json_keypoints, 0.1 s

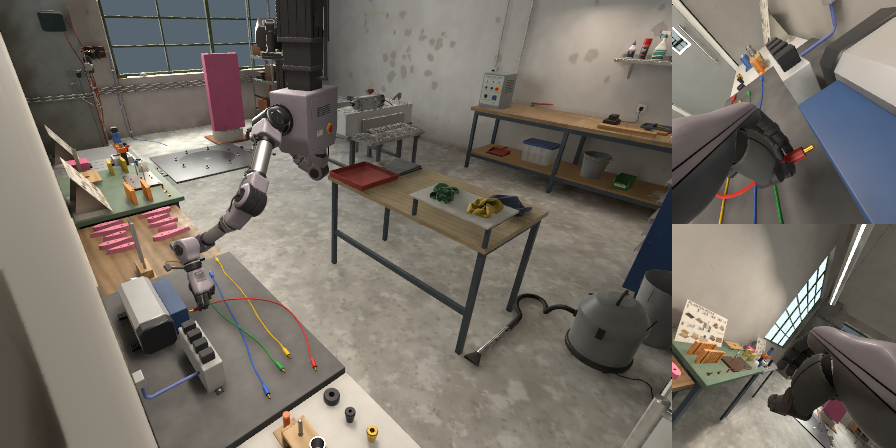R 538 -275 385, 66 -1 -75, 75 1 66, 37, tips 15 21 125, 23 73 125, 5 73 125, -11 40 66, -27 38 59. L 82 676 57, 2 5 -100, 93 -37 0, 8, tips 14 -33 124, 21 -57 125, 5 -56 125, -12 -42 56, -28 -40 52. Base. Camera -829 1405 989, 38 -79 -48, -90 -44 1
{"right": {"points": [459.5, -274.2, 475.5, 516.9, -275.5, 366.3, 559.8, -274.8, 403.7], "thumb": [15.1, 20.9, 124.5], "index": [22.8, 73.0, 125.5], "middle": [5.0, 72.7, 125.0], "ring": [-11.3, 40.0, 66.2], "little": [-27.0, 37.6, 59.3]}, "left": {"points": [79.5, 670.2, 177.1, 94.6, 670.9, 57.2, 68.6, 681.4, 57.3], "thumb": [13.7, -33.3, 124.2], "index": [21.3, -57.2, 125.3], "middle": [5.0, -55.5, 124.6], "ring": [-11.7, -42.4, 55.8], "little": [-27.6, -39.6, 51.6]}, "base": [0.0, 0.0, 0.000]}

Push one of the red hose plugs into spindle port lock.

{"right": {"points": [459.4, -274.4, 475.7, 516.6, -275.6, 366.4, 559.9, -274.9, 404.1], "thumb": [14.6, 20.4, 124.6], "index": [22.4, 73.2, 125.5], "middle": [5.0, 72.9, 125.1], "ring": [-11.3, 40.0, 66.5], "little": [-27.0, 37.6, 58.6]}, "left": {"points": [82.9, 679.2, 177.1, 94.6, 681.1, 57.3, 76.0, 688.4, 57.3], "thumb": [16.4, -52.6, 117.6], "index": [20.4, -46.8, 121.3], "middle": [5.0, -47.7, 120.8], "ring": [-11.5, -41.9, 56.0], "little": [-27.4, -39.7, 51.5]}, "base": [-0.1, 0.1, 0.000]}
